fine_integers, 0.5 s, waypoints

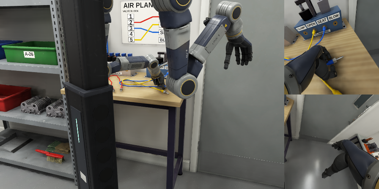R 416 -267 1071, 0 0 -100, 100 0 0, 96, tips 15 -12 123, 21 106 124, 4 106 125, -13 107 122, -28 104 102. L 498 193 836, 22 -23 -95, -72 -69 0, 15, tips 17 -26 106, 17 -68 108, 7 -44 74, -10 -40 66, -22 -39 59. Base. Camera -486 -710 1276, 62 70 -34, 75 -67 -1
41631,-26748,107101,-22211,-22212,26,9600,1497,-1195,12309,2111,10563,12424,396,10617,12531,-1254,10667,12163,-2815,10435,10223,49785,19277,83598,27459,-11701,4480,1463,1692,-2620,10588,1724,-6787,10771,657,-4379,7380,-986,-4047,6570,-2155,-3929,5935,0,0,0

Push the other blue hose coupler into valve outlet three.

41676,-26735,107085,-22215,-22213,25,9600,1493,-1193,12310,2112,10562,12425,394,10616,12531,-1256,10666,12164,-2816,10434,10224,49738,19268,83455,27460,-11699,4438,528,1761,-3156,10584,1801,-5898,10771,657,-4394,7361,-987,-4048,6548,-2095,-3940,5884,-1,5,0
